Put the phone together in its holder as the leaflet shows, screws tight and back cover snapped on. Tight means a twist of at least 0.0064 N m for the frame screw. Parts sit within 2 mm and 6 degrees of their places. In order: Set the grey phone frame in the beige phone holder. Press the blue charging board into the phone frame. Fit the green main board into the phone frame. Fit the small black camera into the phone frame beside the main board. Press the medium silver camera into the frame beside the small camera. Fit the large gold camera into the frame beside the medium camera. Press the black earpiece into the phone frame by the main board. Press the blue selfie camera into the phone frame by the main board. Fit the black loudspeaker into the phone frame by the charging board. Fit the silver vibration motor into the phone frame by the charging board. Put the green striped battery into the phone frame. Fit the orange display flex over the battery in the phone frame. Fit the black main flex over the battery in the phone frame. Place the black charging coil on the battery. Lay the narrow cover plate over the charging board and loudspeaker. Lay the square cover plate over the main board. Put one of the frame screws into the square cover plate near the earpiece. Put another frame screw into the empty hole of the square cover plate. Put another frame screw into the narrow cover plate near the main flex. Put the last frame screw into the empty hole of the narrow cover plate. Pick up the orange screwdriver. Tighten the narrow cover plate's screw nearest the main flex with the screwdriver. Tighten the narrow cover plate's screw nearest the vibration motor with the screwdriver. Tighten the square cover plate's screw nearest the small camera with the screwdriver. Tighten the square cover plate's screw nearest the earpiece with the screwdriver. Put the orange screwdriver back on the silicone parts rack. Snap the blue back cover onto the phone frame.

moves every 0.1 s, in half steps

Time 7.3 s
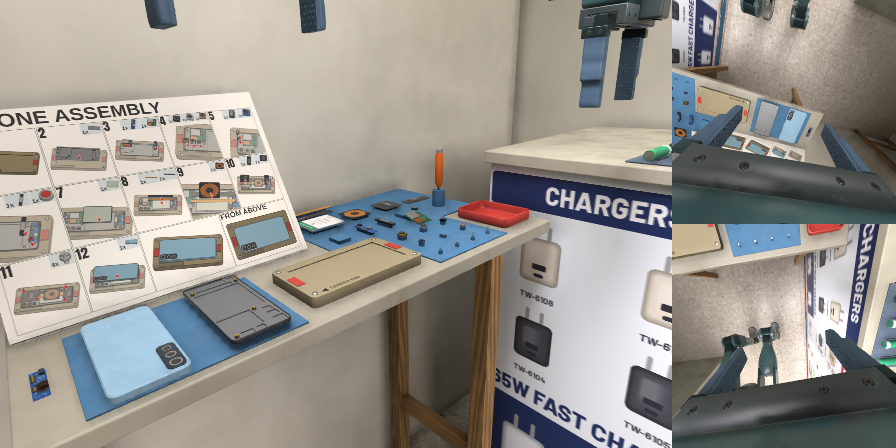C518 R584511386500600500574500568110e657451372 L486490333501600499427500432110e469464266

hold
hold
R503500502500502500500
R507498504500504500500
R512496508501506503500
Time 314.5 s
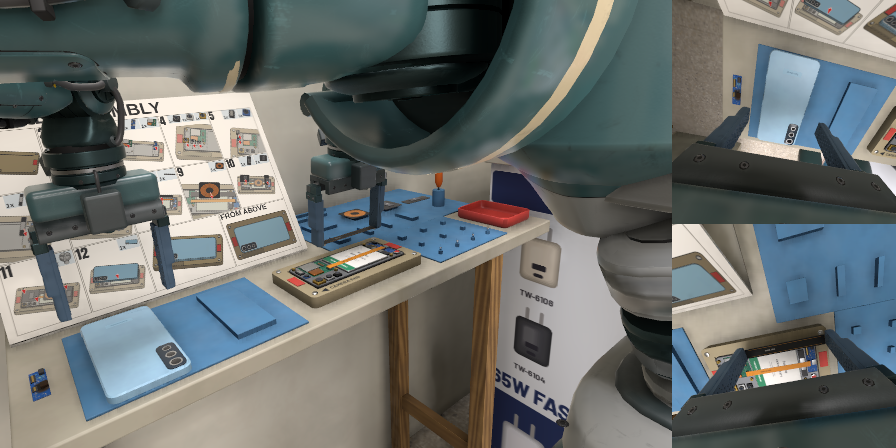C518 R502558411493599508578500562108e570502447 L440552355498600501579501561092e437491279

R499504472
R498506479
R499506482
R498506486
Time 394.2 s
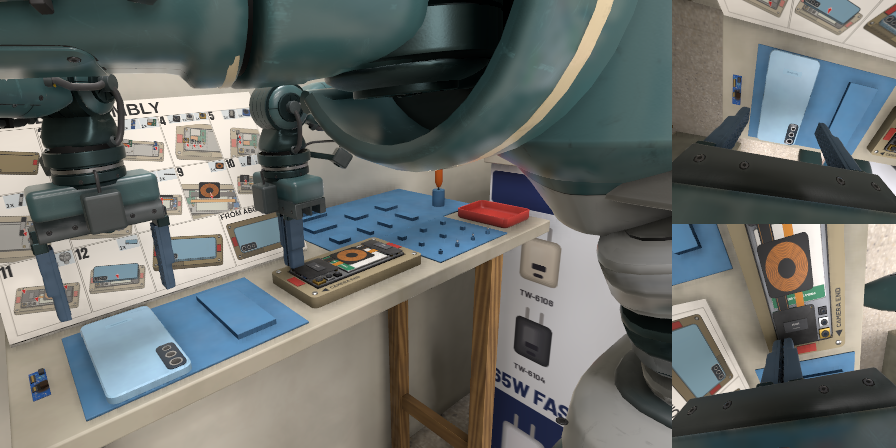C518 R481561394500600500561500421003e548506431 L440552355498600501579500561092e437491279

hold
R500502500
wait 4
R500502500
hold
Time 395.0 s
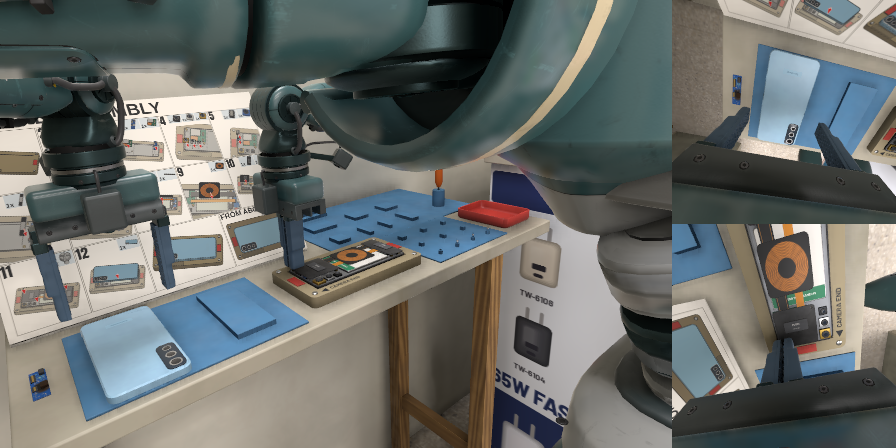C518 R481562394500600500561500421003e548506431 L440552355498600501579500561092e437491279

hold
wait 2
R500502500
hold
R500502500
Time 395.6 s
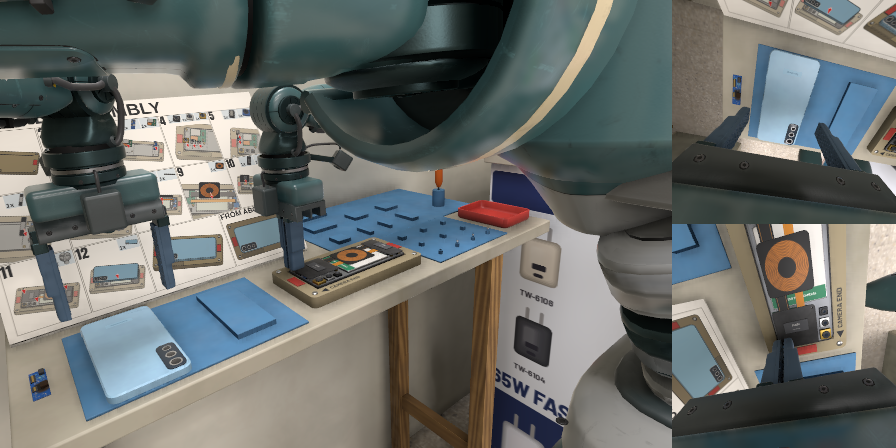C518 R481562393500600500561500421003e548507431 L440552355498600501579500561092e437491279

hold
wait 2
R500502500
hold
hold
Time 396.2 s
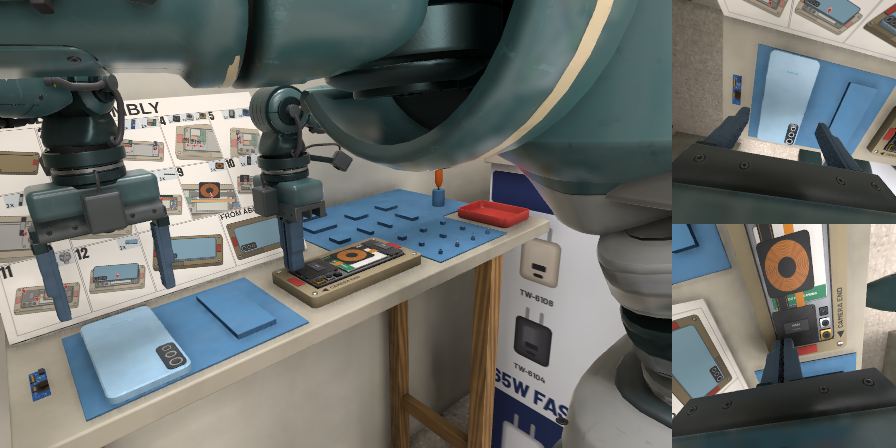C518 R481562393500600500561500421003e548507431 L440552355498600501579500561092e437491279

R500500500
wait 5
R500500500500500500515
R500500500500500500509
hold
hold
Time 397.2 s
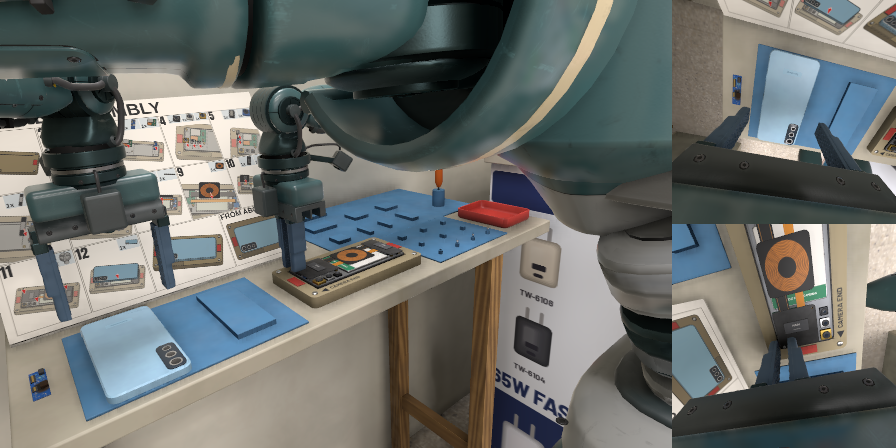C518 R481562394500600500561500421012e548507431 L440552355498600501579500561092e437491279

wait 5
R500498500
R500496500
R498494499
R498494499
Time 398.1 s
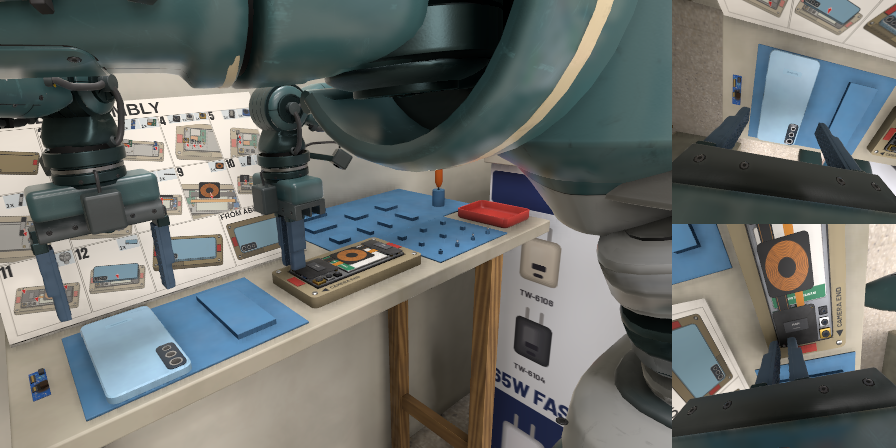C518 R481561393500600500561500421012e548506431 L440552355498600501579500561092e437491279

hold
hold
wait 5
R500492500
R502484501
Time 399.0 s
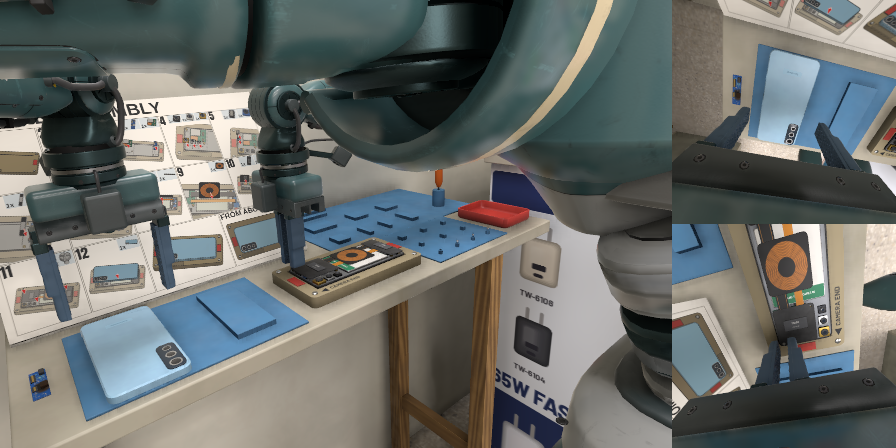C518 R481560393500600500561500421012e547506431 L440552355499600501579500561092e437491279

R510486503
R520494507
R524496511
R529498512
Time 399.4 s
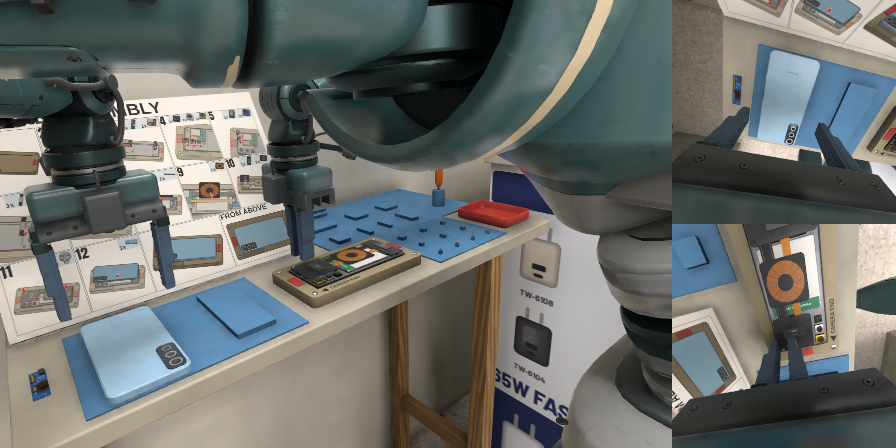C518 R485558395500600500561500421012e550505434 L440552355499600501579500561092e437491279

R541500515
R556502522
R566502525
R568502523
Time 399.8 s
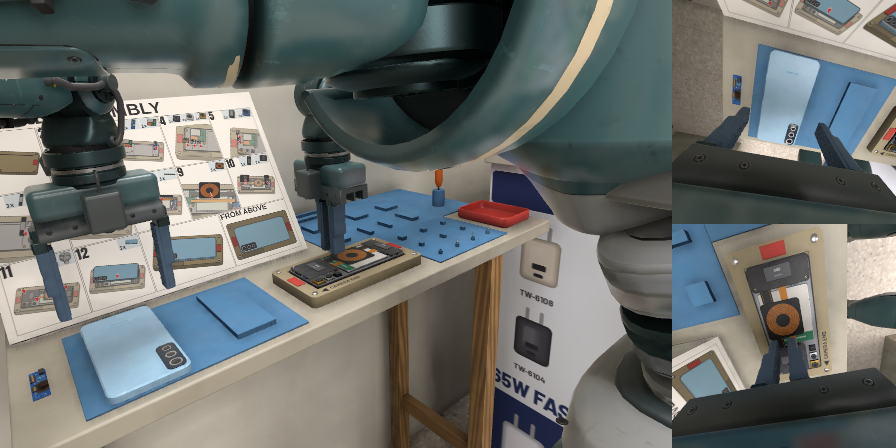C518 R497559399500600500561501421012e559506440 L440552355499600501579500561092e437491279

R565500523
R562500524
R562502524
R563504522
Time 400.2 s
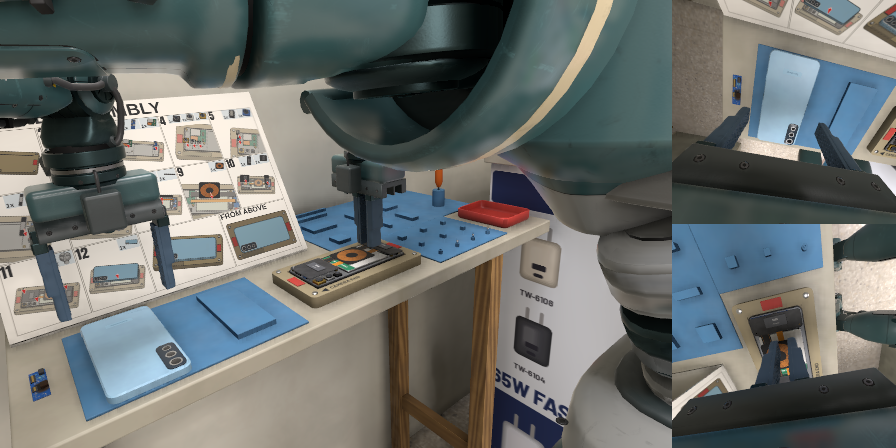C518 R509559404500600500561501421012e572506447 L440552355499600501579500561092e437491279

R564502521
R566502522
R565502523
R565502523
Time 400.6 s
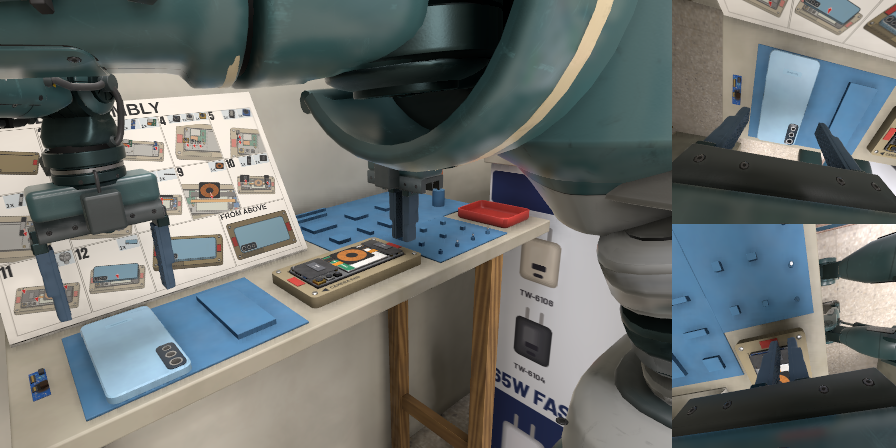C518 R524559409500600500561500421012e586506451 L440552355499600501579500561092e437491279

R563502522
R563502522
R562502524
R560502523
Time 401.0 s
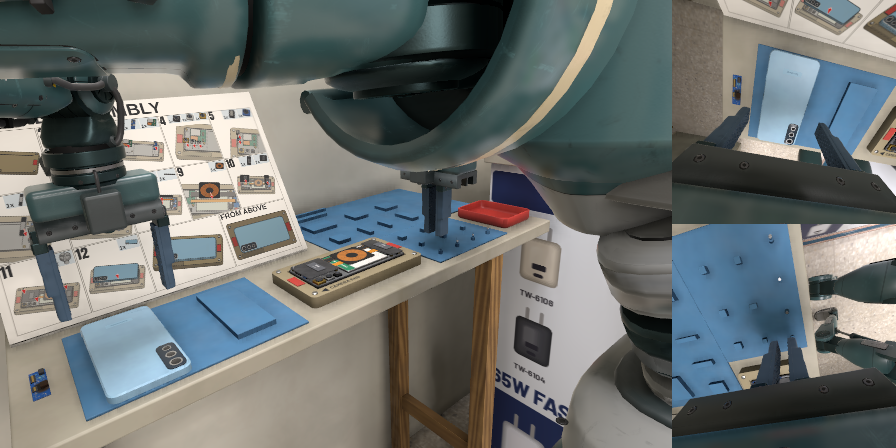C518 R538560414500600500561500421012e602505453 L440552355499600501579500561092e437491279

R546506515
R533510510
R524512508
R522512511
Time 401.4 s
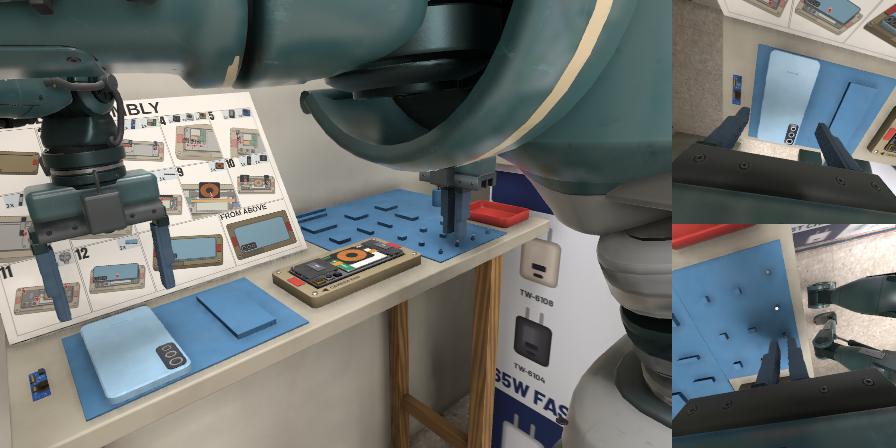C518 R545562416500600500561500421012e612504452 L440552355499600501579500561092e437491279

R514510508
R508508503
R504508501
R504506501
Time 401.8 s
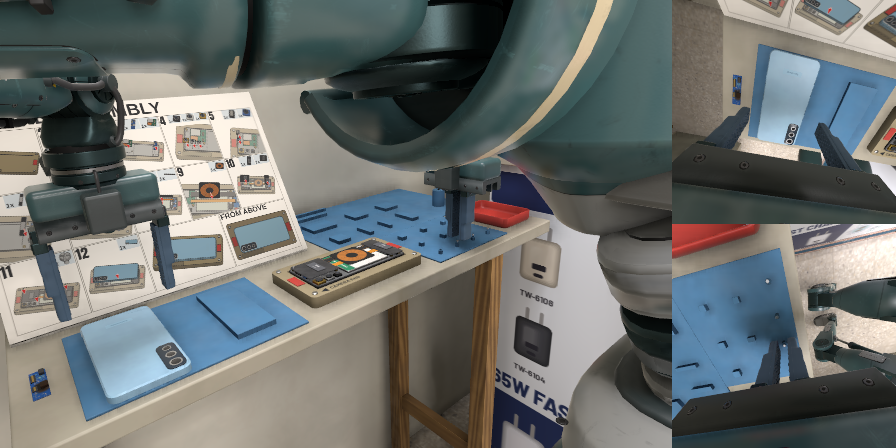C518 R547563417500600500561500421012e615505452 L440552355499600501579500561092e437491279

R503504502
hold
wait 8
R500502500
R500504500
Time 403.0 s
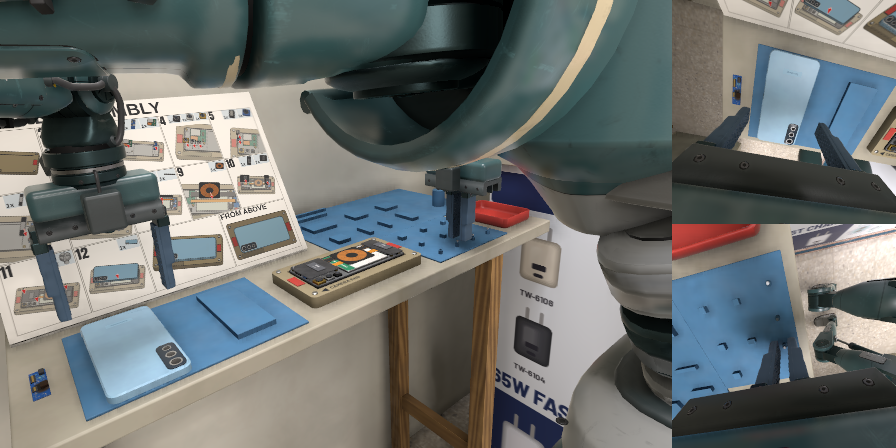C518 R547564417500600500561500421012e615505452 L440552355498600501579500561092e437491279

R500506500
hold
R500502500
R500502500
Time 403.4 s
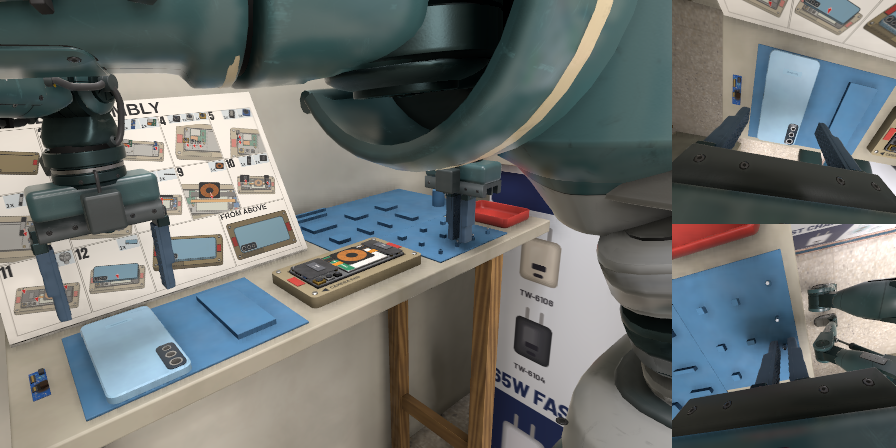C518 R547565417500600500561500421012e615505451 L440552355498600501579500561092e437491279

hold
hold
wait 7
R500502500
hold
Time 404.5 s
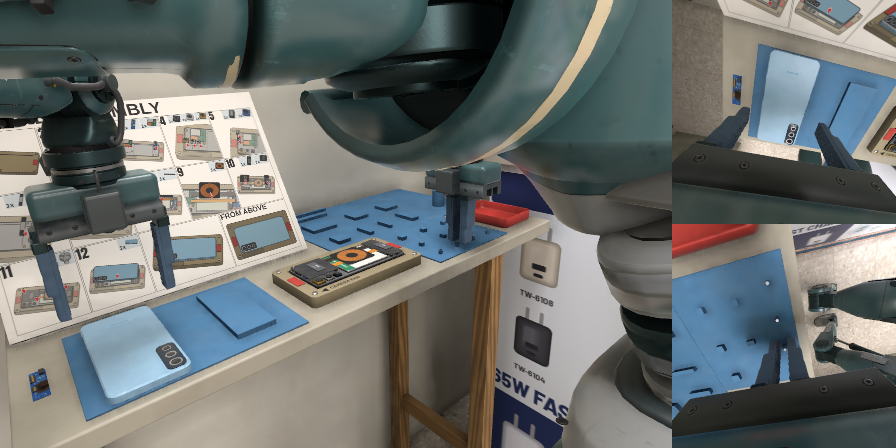C518 R547565417500600500561500421012e615506451 L440552355498600501579500561092e437491279

hold
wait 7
R500500500500500500488
hold
hold
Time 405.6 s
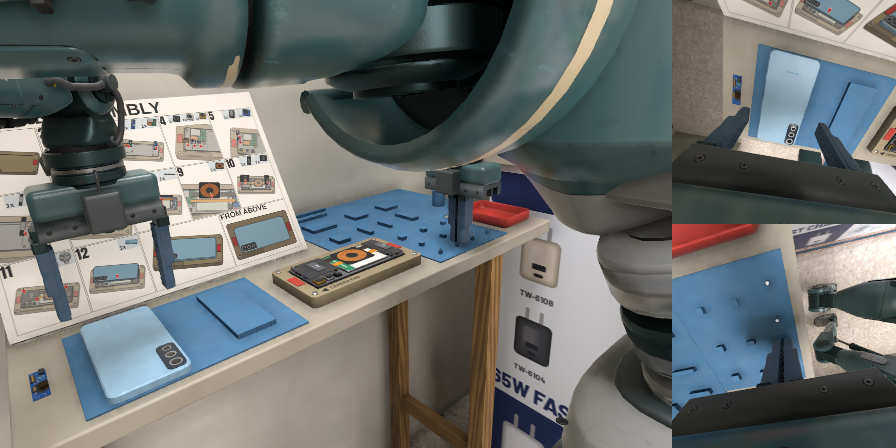C518 R547565417500600500561500421003e615506451 L440552355498600501579500561092e437491279

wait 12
R500498500
hold
R500496500
R500490500
R500484500
R495482496
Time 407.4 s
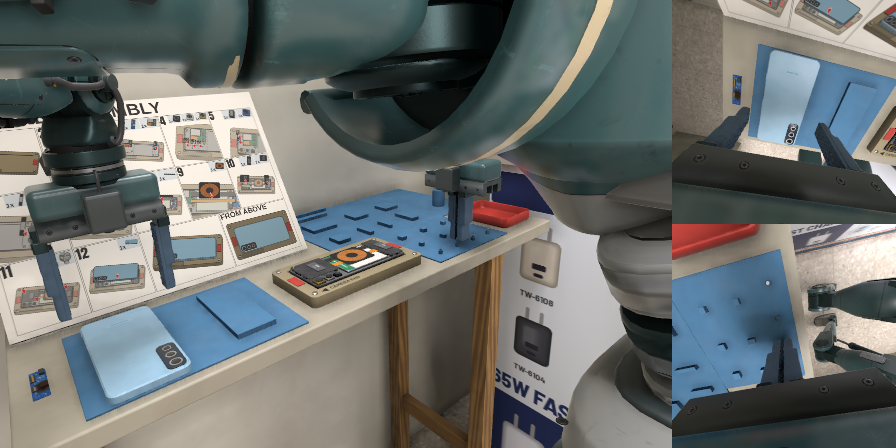C518 R547563417500600500561500421003e615505452 L440552355498600501579500561092e437491279

R489486494
R485488494
R485488494
R480490490
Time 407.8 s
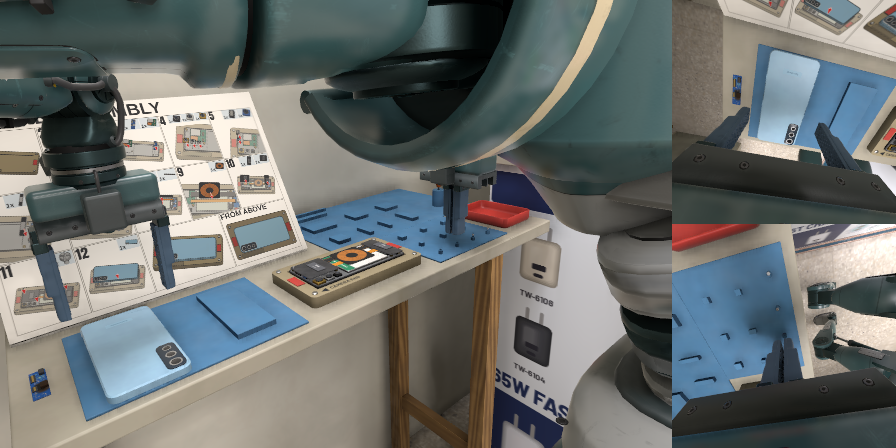C518 R544560416500600500561500421003e611504452 L440552355498600501579501561092e437491279

R477492488
R472496487
R471496486
R463498480
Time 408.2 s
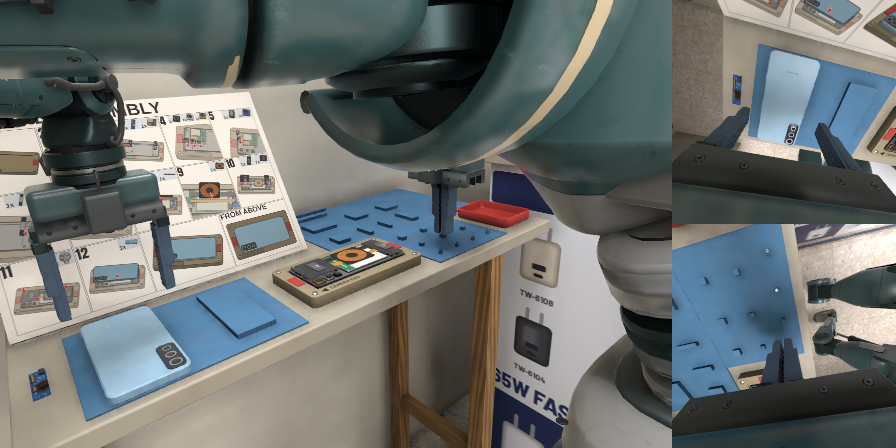C518 R539559413500600500561500421003e604505453 L440552355498600501579501561092e437491279

R452500474
R447502471
R447500471
R448500473
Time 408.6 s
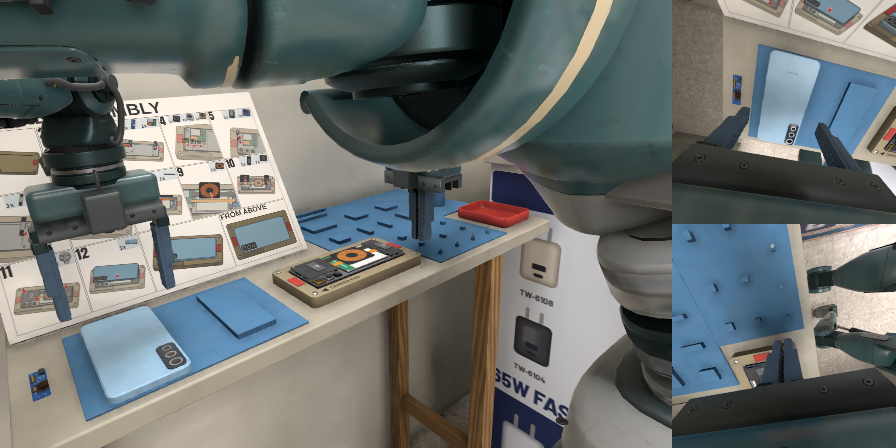C518 R528559407501600500561500421003e590507452 L440552355498600501579501561092e437491279

R446500475
R448500473
R449500472
R448500473
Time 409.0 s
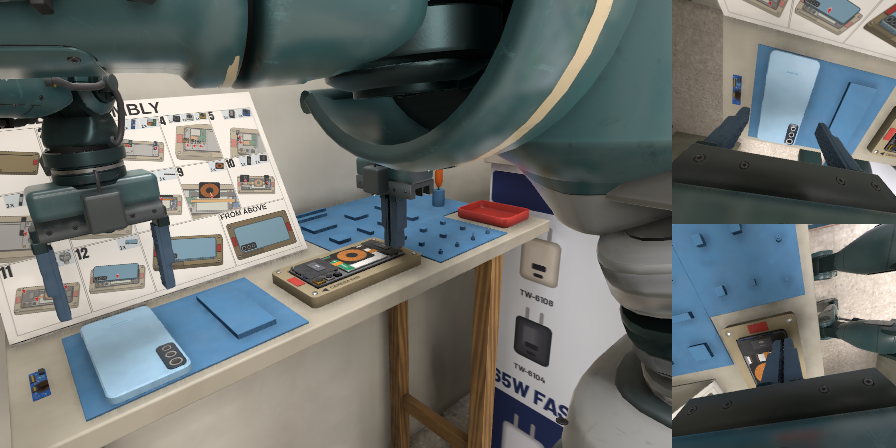C518 R517559402501600500561500421003e577508448 L440552355498600501579501561092e437491279

R446500475
R446500475
R448500476
R460500480
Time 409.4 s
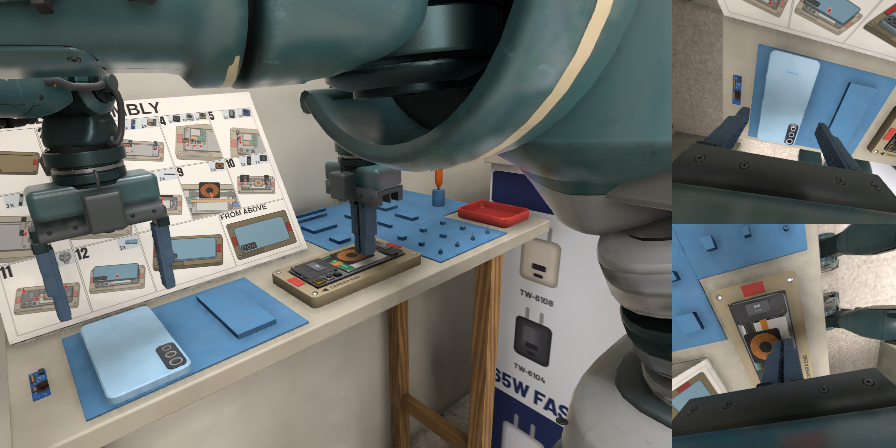C518 R505559396501600500561500421003e565508443 L440552355498600501579501561092e437491279

R472502487
R480504490
R483504490
R486504492
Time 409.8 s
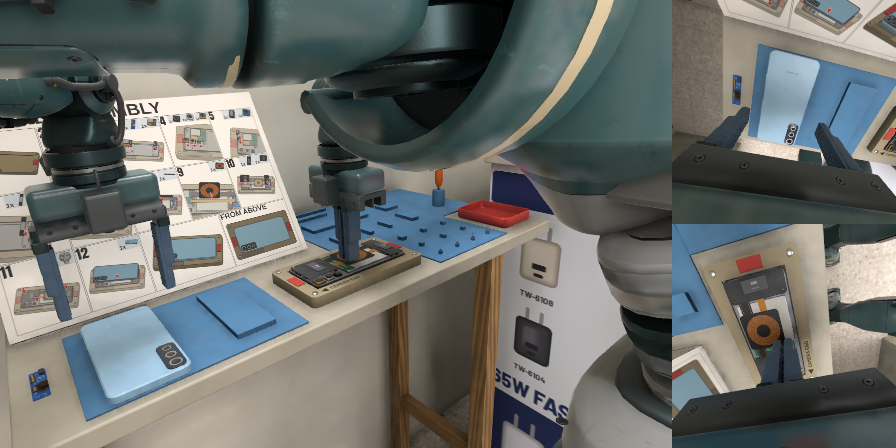C518 R500560394500600500561500421003e561508441 L440552355498600501579501561092e437491279

R491504496
R494504498
R495502496
hold
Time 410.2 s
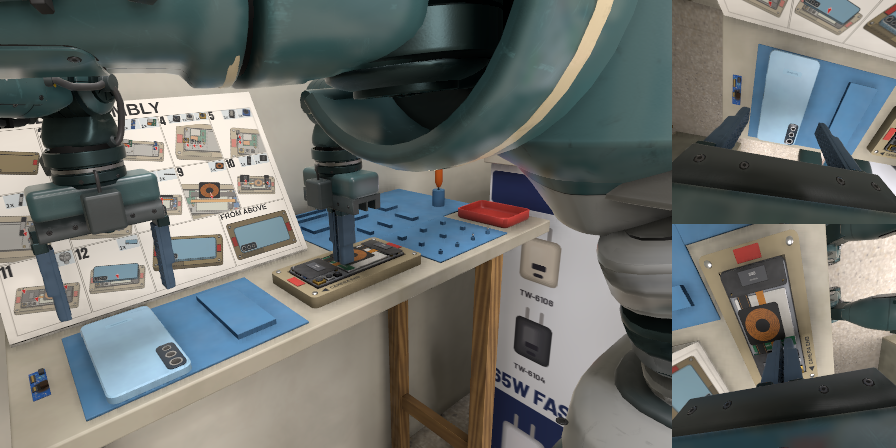C518 R499561393500600500561500421003e559509440 L440552355498600501579501561092e437491279

hold
hold
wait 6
R497500500
R494500498
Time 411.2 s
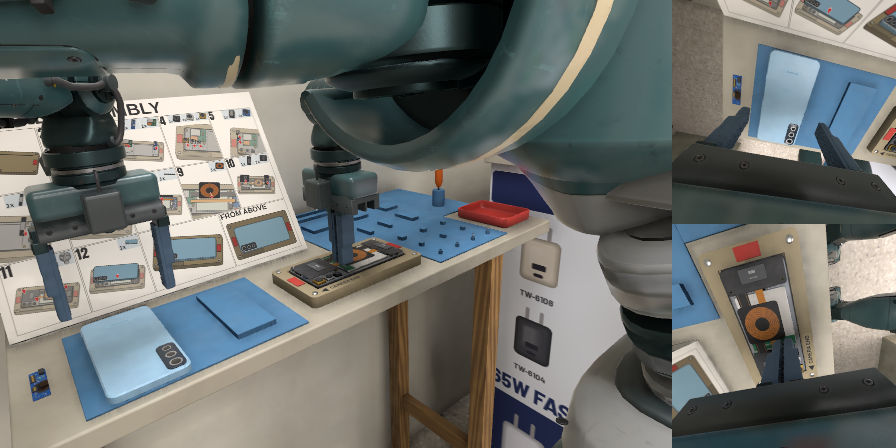C518 R498561393500600500561500421003e559509439 L440552355498600501579501561092e437491279

R494500495
R494502495
hold
R497502498
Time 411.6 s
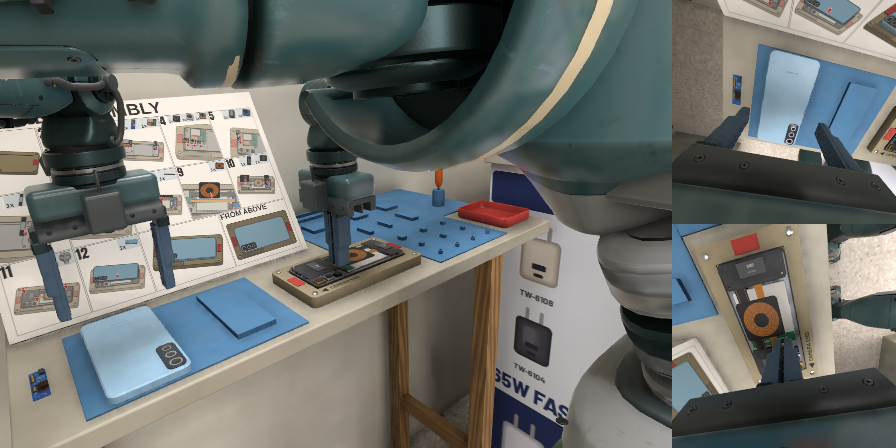C518 R497561392500600500561500421003e558509439 L440552355498600501579500561092e437491279

R498502499
hold
R500502500
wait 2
R497500500
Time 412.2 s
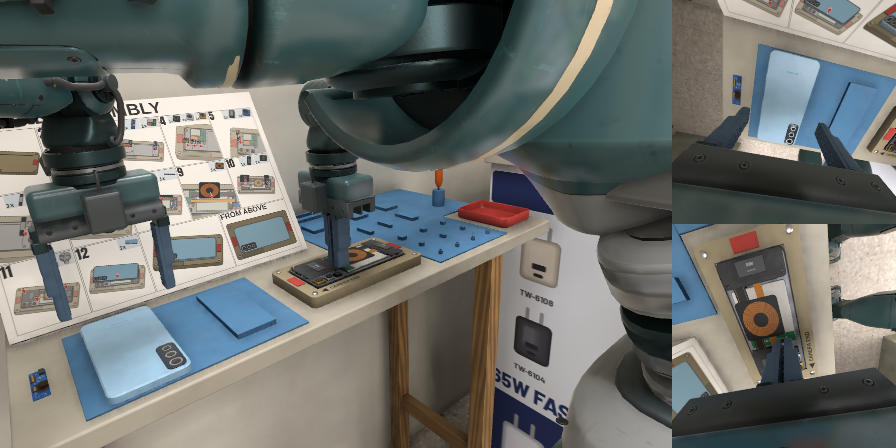C518 R497561392500600500561500421003e558509438 L440552355498600501579500561092e437491279

hold
R500502500
hold
hold
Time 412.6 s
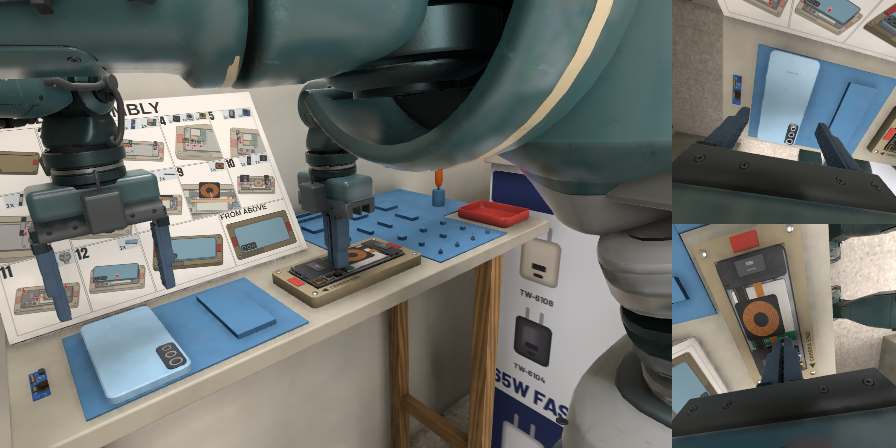C518 R497562392500600500561500421003e558509438 L440552355498600501579500561092e437491279

R500502500
hold
R497502500
R497502500
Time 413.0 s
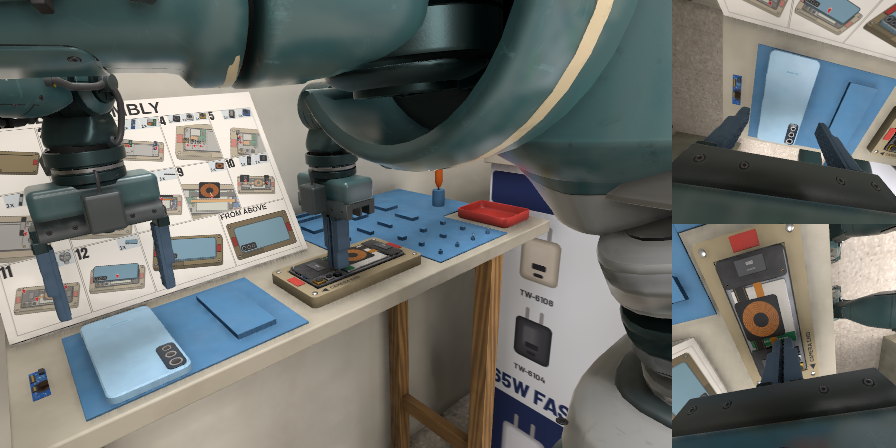C518 R497562392501600500561500421003e558509438 L440552355498600501579501561092e437491279

R500500500
hold
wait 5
R500498500
R500496500
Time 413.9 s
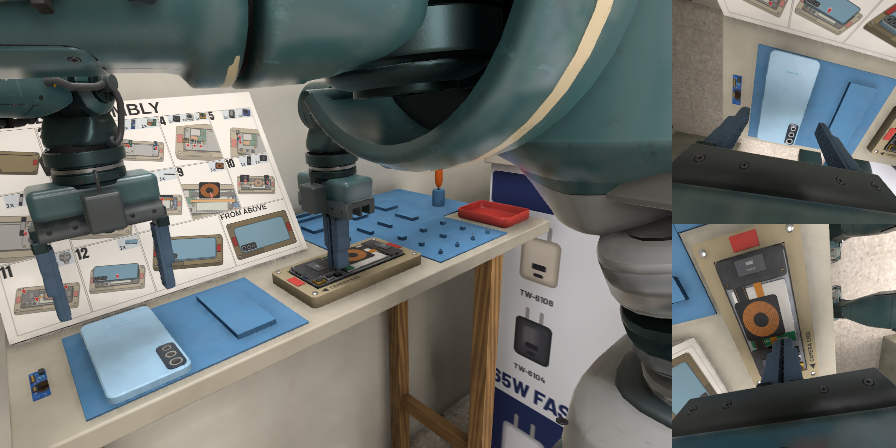C518 R497562392500600500561500421003e558509438 L440552355498600501579500561092e437491279

R500494500
hold
R505496504
R508494509
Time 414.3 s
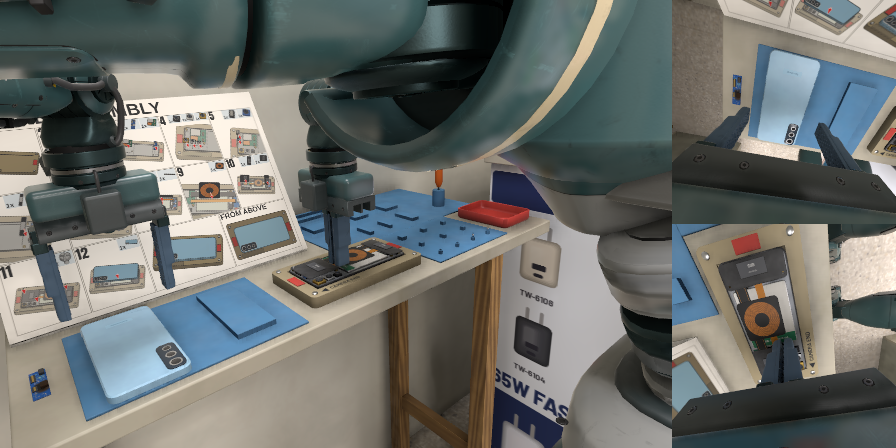C518 R497561393500600500561500421003e558509439 L440552355499600501579500561092e437491279

R510492510
R512494514
R521498528
R532500544
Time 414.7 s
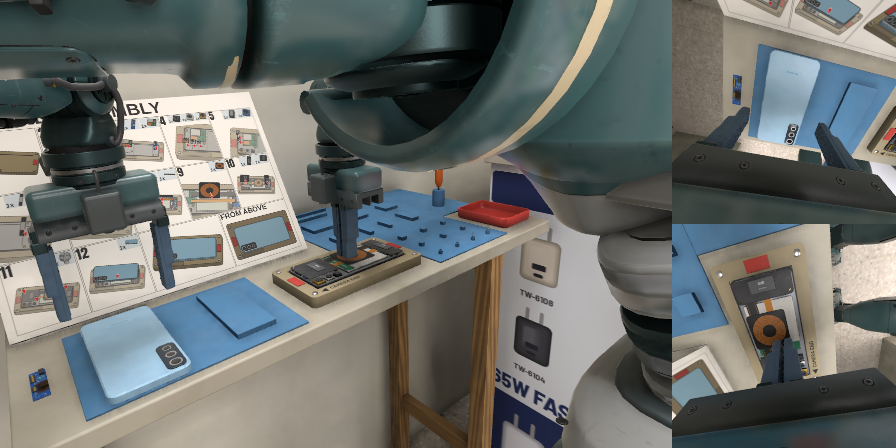C518 R501560397500600500561500421003e562508441 L440552354499600501579500561092e437491279

R538500553
R536500552
R536498552
R538498553
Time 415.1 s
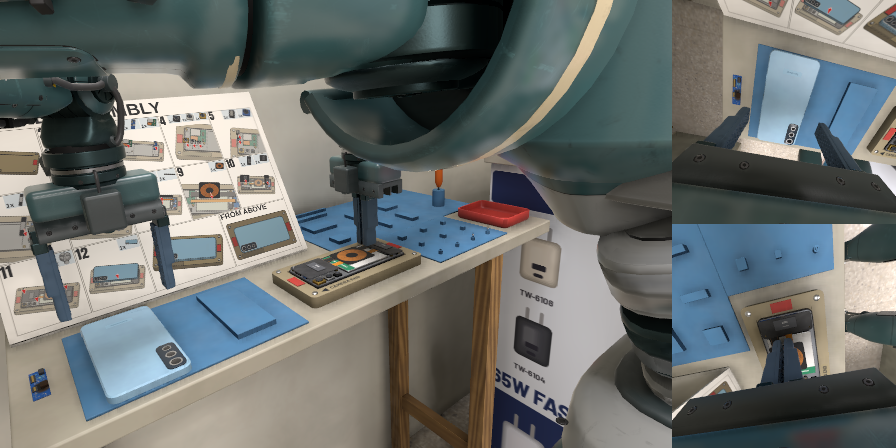C518 R509559408500600500561500421003e573507447 L440552355499600501579500561092e437491279

R539500551
R537502550
R539500549
R537500548
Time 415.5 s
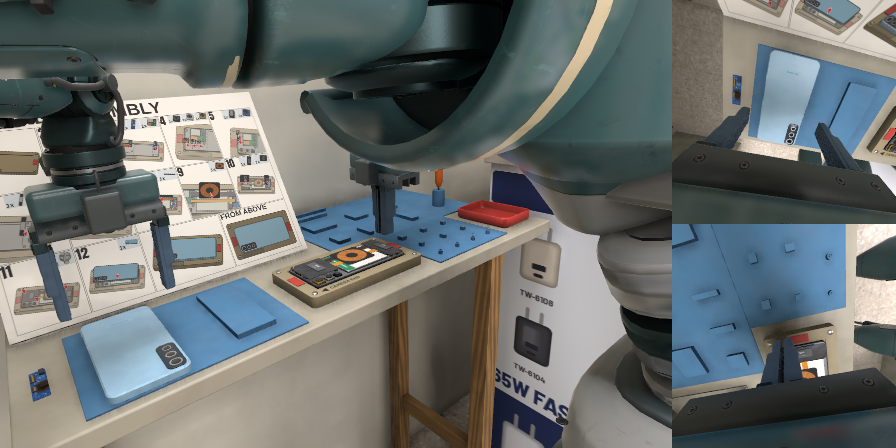C518 R517559419500600500561500421003e585506451 L440552355499600501579500561092e437491279

R529504539
R520510527
R514514521
R514514518
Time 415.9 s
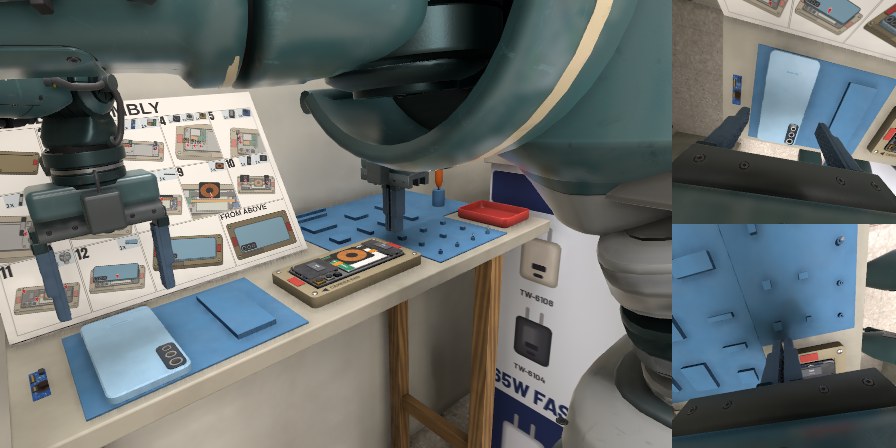C518 R521562425500600500561500421003e592506452 L440552354499600501579500561092e437491279

R510514513
R507512508
R505510506
R502508507
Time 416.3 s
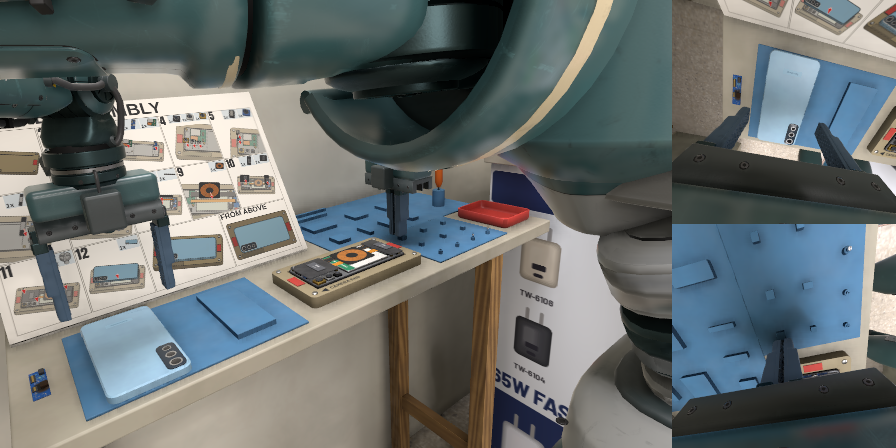C518 R523564427500600500561500421003e595506452 L440552355499600501579500561092e437491279

R502506504
hold
hold
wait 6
R500494500
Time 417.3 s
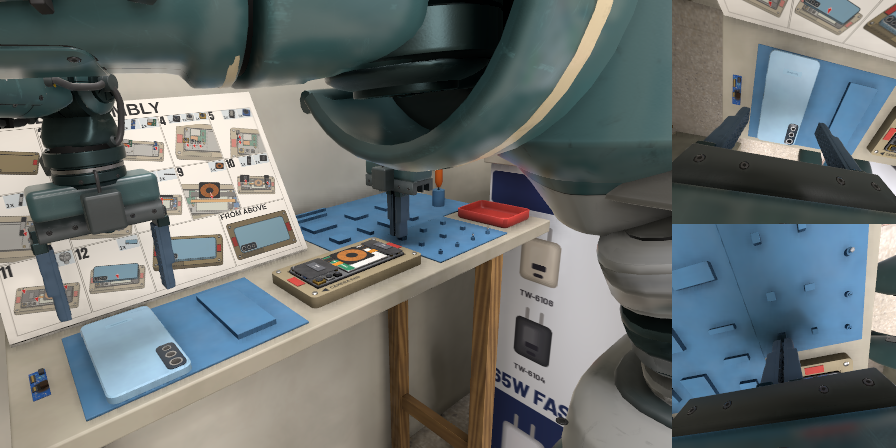C518 R523565427500600500561500421003e595507452 L440552355498600501579500561092e437491279

R500486500
R496484495
R490486490
R488486486
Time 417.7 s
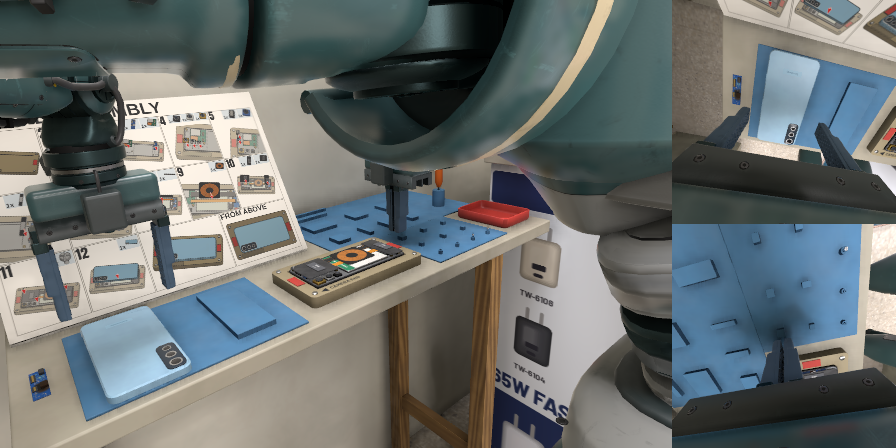C518 R522562426500600500561500421003e594506452 L440552355498600501579501561092e437491279

R491486486
R489490482
R484496478
R481496476
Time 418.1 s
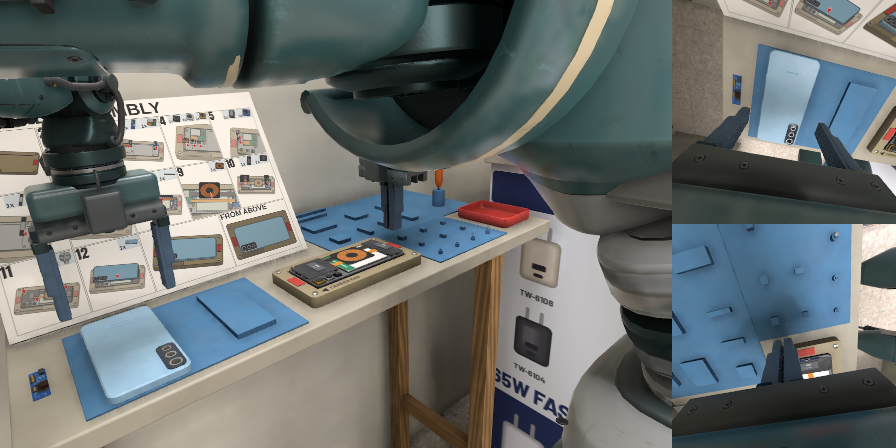C518 R520559422500600500561500421003e590505452 L440552355498600501579501561092e437491279

R480496473
R474498465
R467502458
R466502452
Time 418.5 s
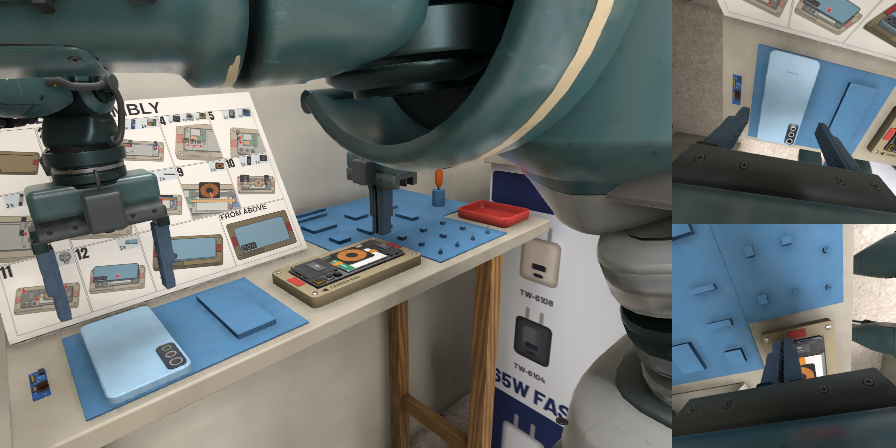C518 R514559415500600500561500421003e582506450 L440552355498600501579501561092e437491279

R467500450
R465500449
R464500451
R464500451
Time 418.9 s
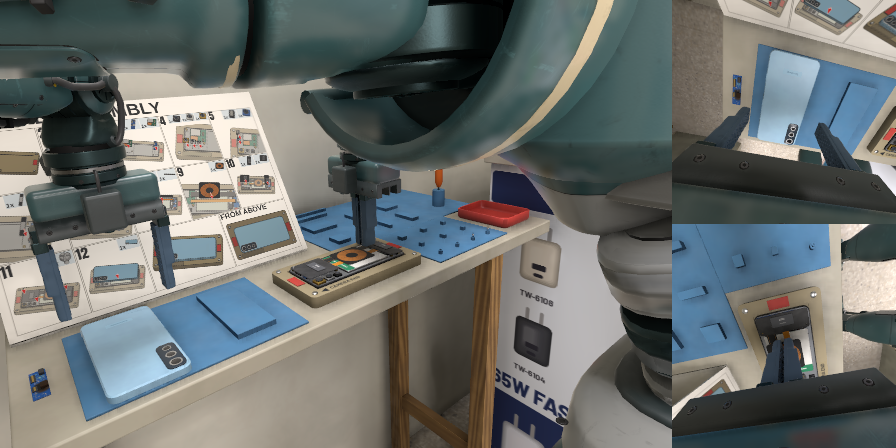C518 R507559404500600500561500421003e570507446 L440552355498600501579501561092e437491279

R466500452
R473502462
R482504474
R487504480
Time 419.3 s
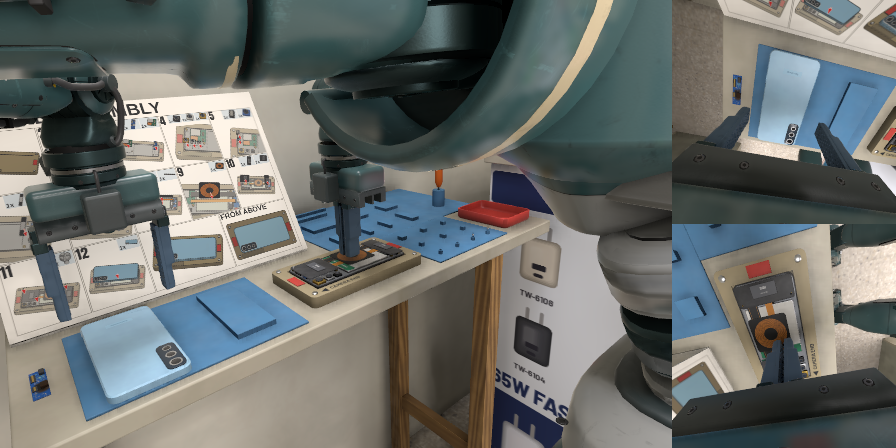C518 R501560396500600500561500421003e562508442 L440552355498600501579501561092e437491279

R488504483
R490502487
R496502492
R498504496
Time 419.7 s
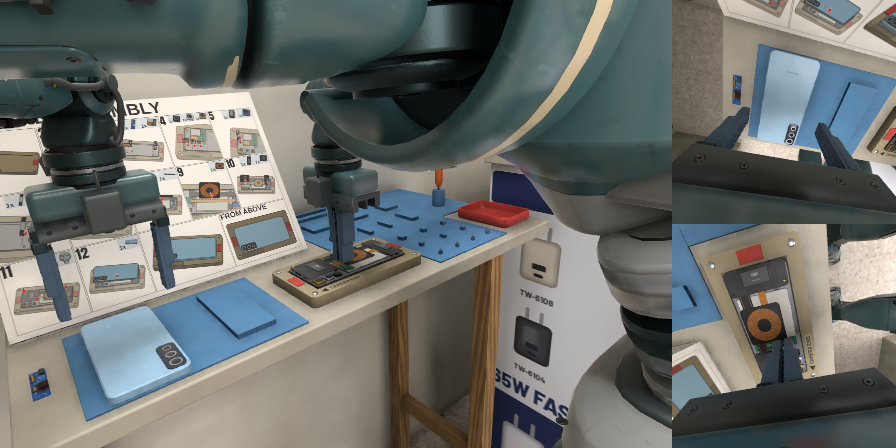C518 R499560394500600500561500421003e560508440 L440552355498600501579500561092e437491279

R496504495
hold
hold
hold
hold
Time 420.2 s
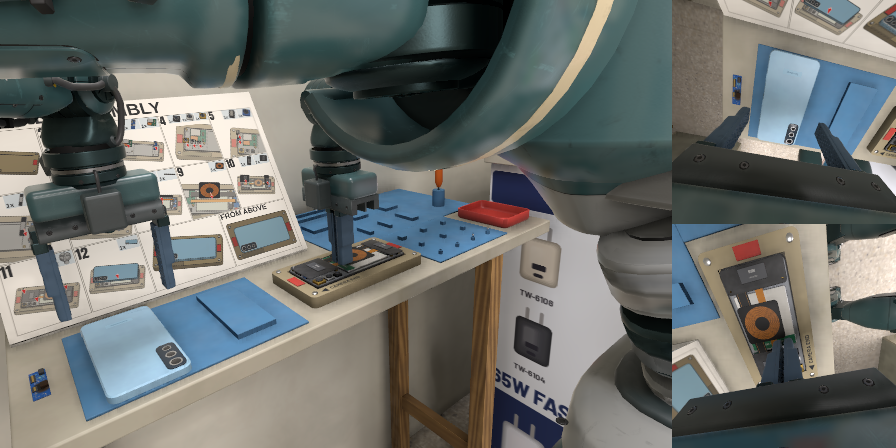C518 R498561393500600500561500421003e559509439 L440552355498600501579500561092e437491279

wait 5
R498500499
R495500496
R494500495
R494502498
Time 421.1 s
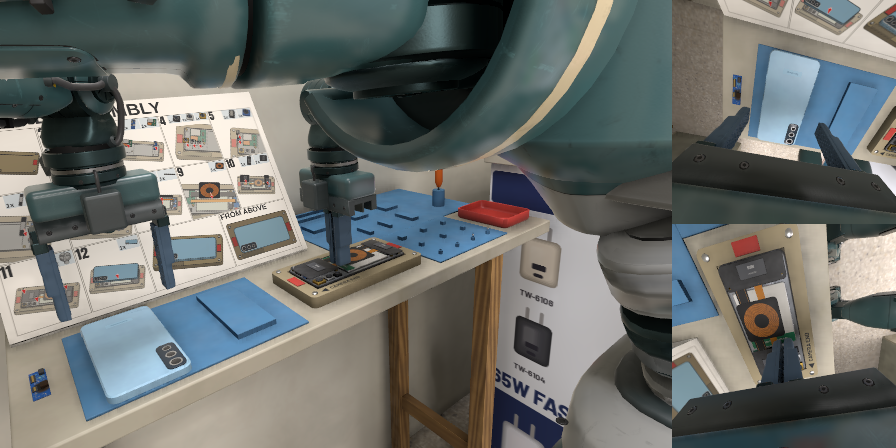C518 R497561392500600500561500421003e558509439 L440552355498600501579500561092e437491279

R496502499
R497500498
R498500496
hold
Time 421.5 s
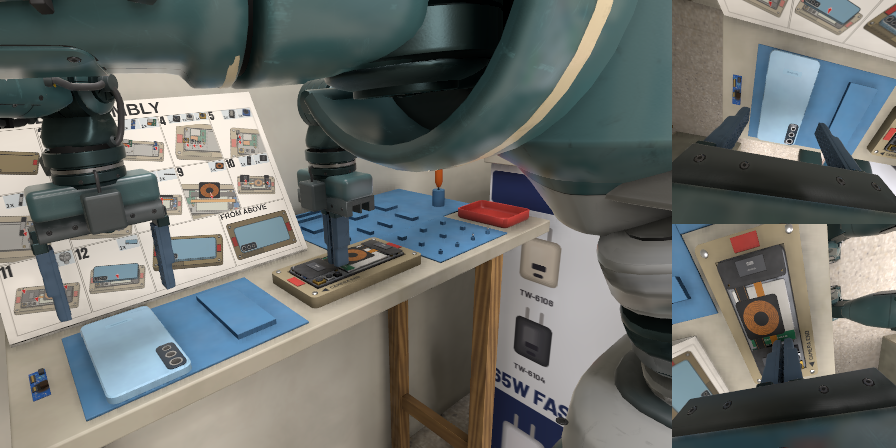C518 R497561392500600500561500421003e557509438 L440552355498600501579500561092e437491279

R500502500
hold
R500502500
R500502500
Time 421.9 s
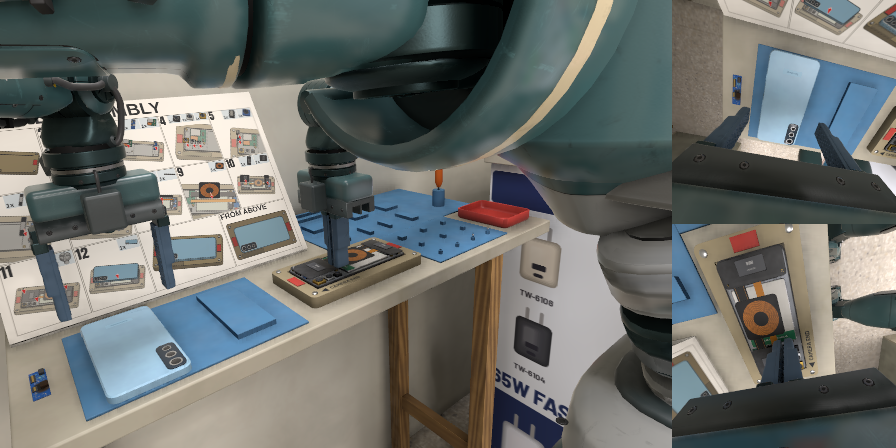C518 R497561392500600500561500421003e557509438 L440552355498600501579500561092e437491279

hold
hold
R500502500
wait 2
R502500501
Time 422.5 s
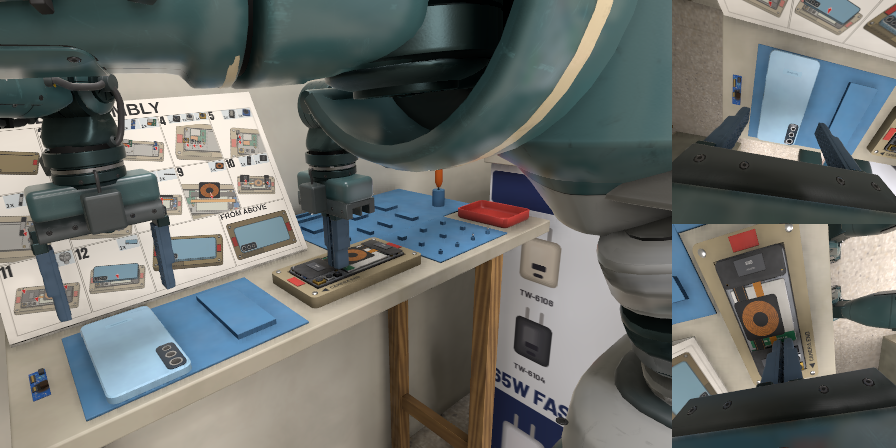C518 R497562392500600500561500421003e558509438 L440552355498600501579500561092e437491279

hold
R500502500
hold
hold
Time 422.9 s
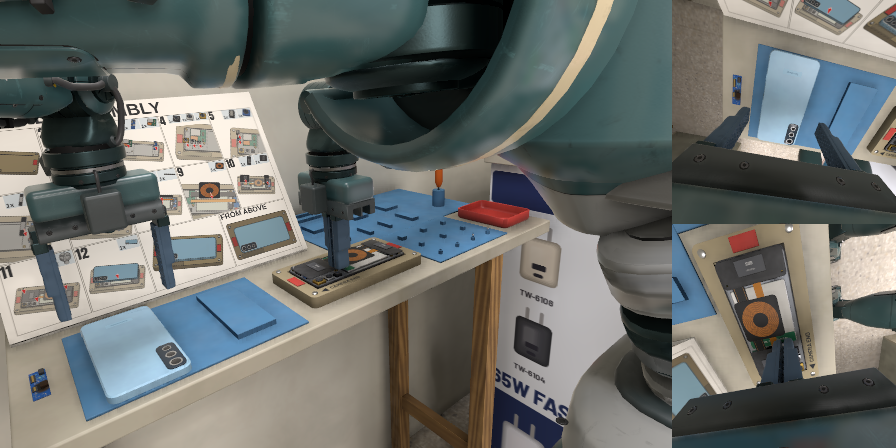C518 R497562392500600500561500421003e558509438 L440552355498600501579500561092e437491279

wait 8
R500500500500500500515
R500500500500500500509
hold
hold
hold
hold
hold
hold
hold
R500498500
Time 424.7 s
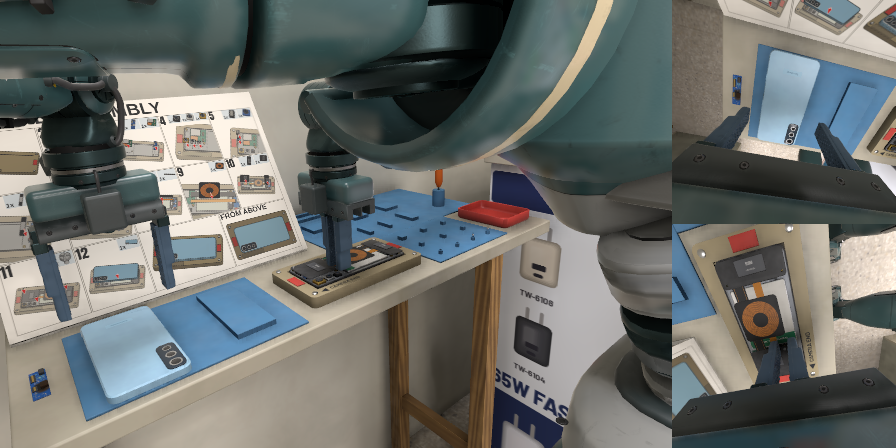C518 R497562392500600500561500421012e558509438 L440552355498600501579500561092e437491279

R500496500
R500494500
R500494500
hold
